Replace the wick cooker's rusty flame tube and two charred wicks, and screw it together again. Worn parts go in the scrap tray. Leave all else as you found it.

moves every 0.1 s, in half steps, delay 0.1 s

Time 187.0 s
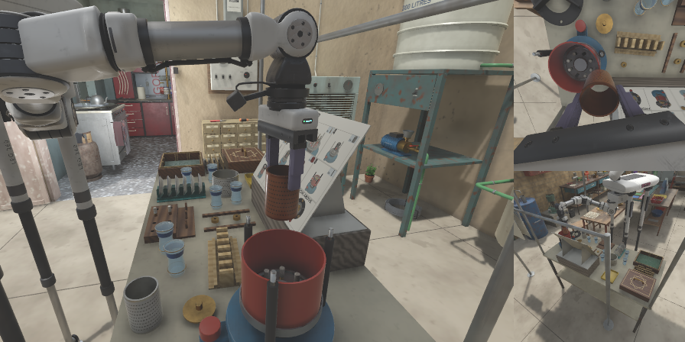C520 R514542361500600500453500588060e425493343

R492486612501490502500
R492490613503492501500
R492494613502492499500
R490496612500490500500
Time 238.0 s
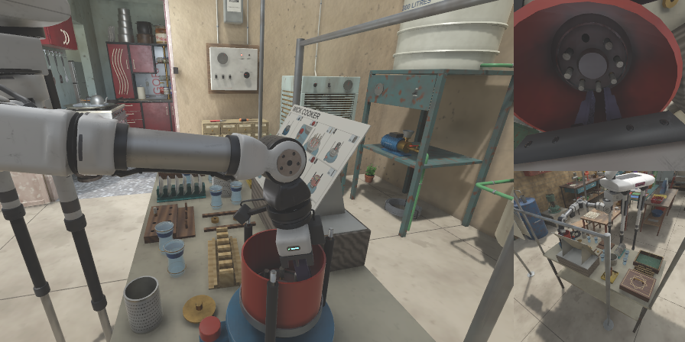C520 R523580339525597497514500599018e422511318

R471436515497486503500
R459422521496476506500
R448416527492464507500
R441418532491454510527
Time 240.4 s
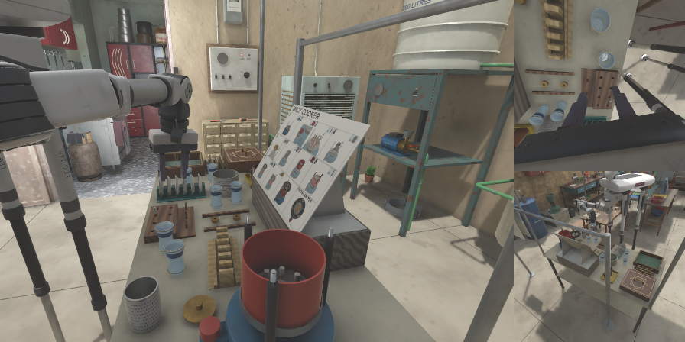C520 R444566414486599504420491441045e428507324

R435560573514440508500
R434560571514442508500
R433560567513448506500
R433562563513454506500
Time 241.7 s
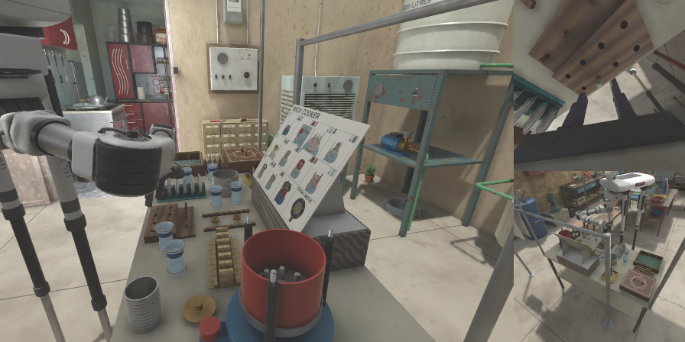C520 R419597441475597506477500403045e451532349

R502514499502500499478
R501526497
R499528498
R499524498
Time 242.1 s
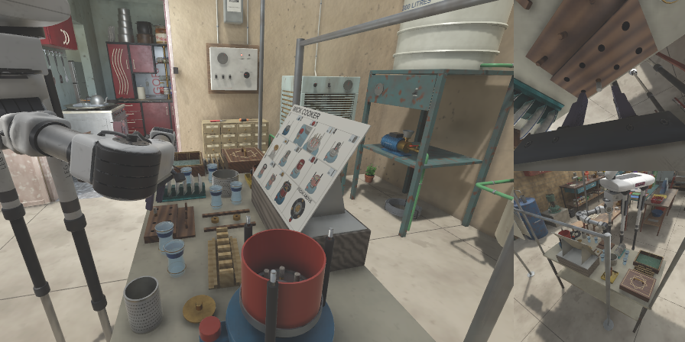C520 R419600440475597506477500403045e450533348

R500522500
R499520498
R499512498
hold
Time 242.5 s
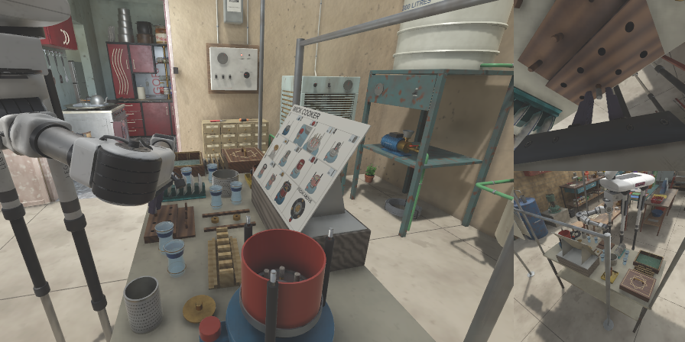C520 R419605440475597506476500403023e450536348

hold
R500500500500500500477
hold
hold
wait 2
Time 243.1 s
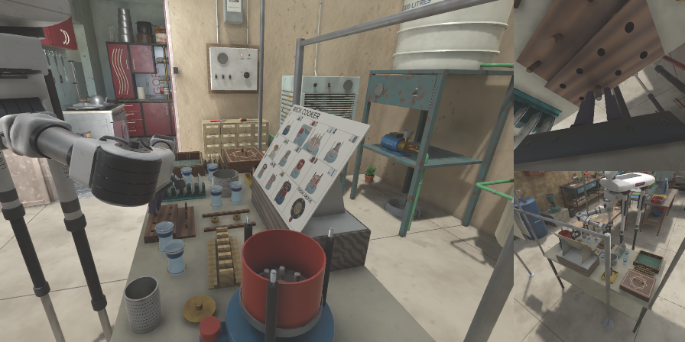C520 R419605440475597506476500403012e450536348

hold
hold
hold
R500480500
R500462500
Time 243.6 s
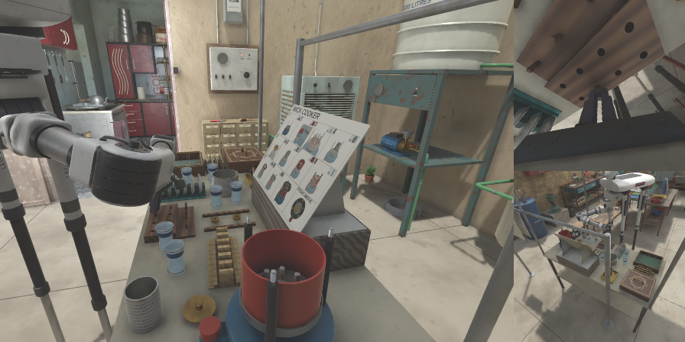C520 R419605440475597506476500403009e450536348

R499456498e500484494
R499462498
R500478500
hold
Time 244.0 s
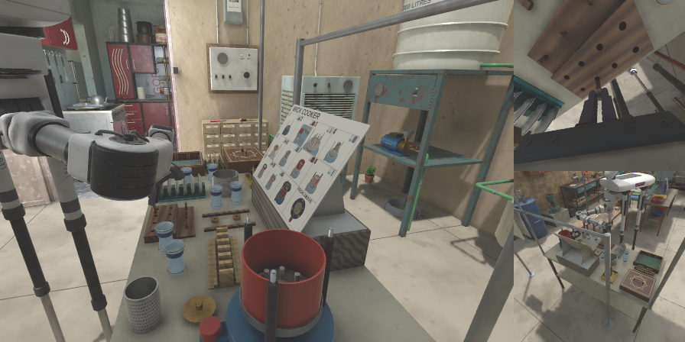C520 R419596440475597507476501403009e450532347

hold
R500500500
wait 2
R515484484
R531468468
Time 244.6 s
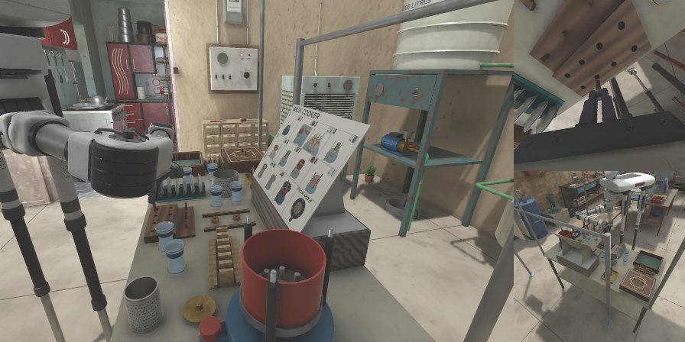C520 R419596440475597506476500403009e450532347

R545454447
R555450435
R561446427498498501500
R560446425
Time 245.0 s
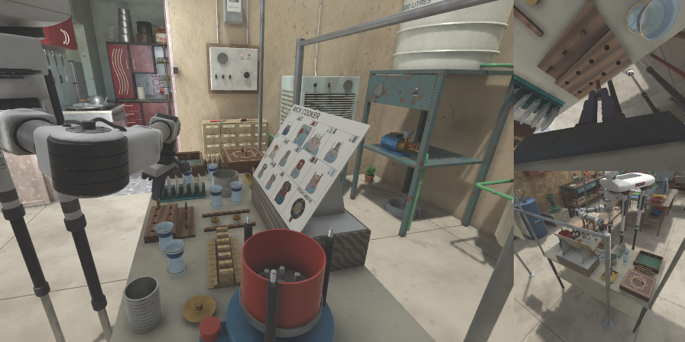C520 R427587430475597507476501403009e442526335

R562448424500498500500
R563452422500496500500
R560454420
R560458420498498501500
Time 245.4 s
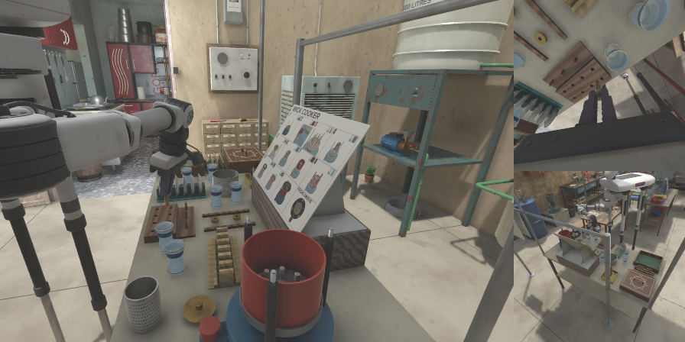C520 R442575411475597506479501402009e426519320

R565458421498498501500
R567458420
R566458418500496500500e468468482
R567460416e470450488
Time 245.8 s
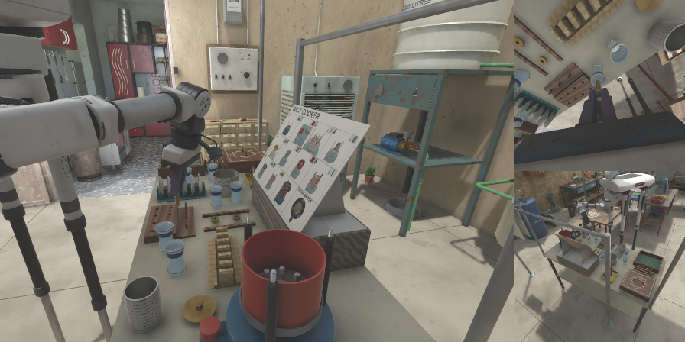C520 R455565394474596506480501402009e418514315

R567462416e475440494
R565466417497498499500e484446502
R565466417e491462503
R565466417499496498500e496464508
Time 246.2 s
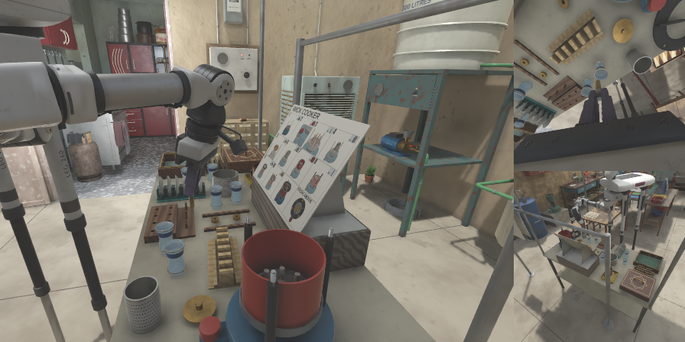C520 R467558378474596505482500402009e415505315

R568466418e503458514
R573470420e518472519
R577480425498498501500e531496521
R576496430498496501500e538508522
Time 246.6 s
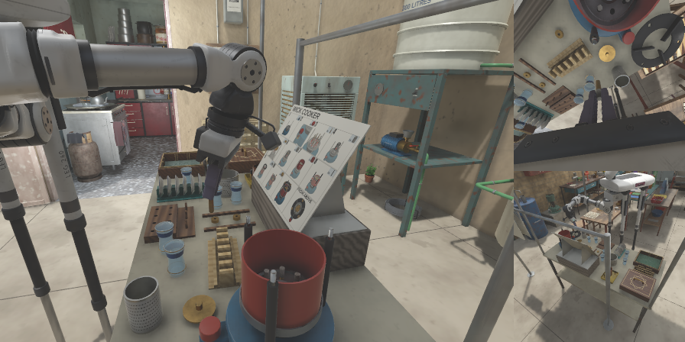C520 R483550358474596505484501401009e417499318

R575512437
R569526443
R555534459
R539540473
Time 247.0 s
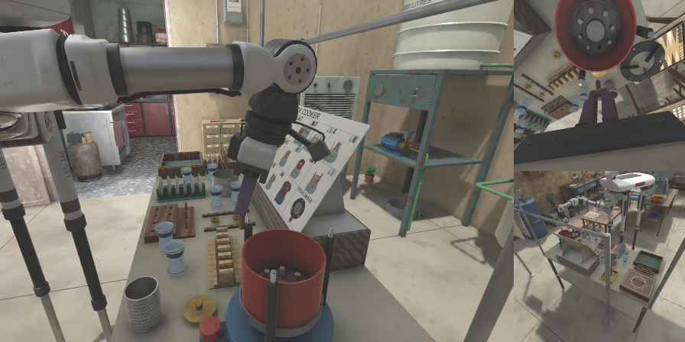C520 R497552345474596505485501401009e424502322

R521548488
R506558498
R501574502
R499586503
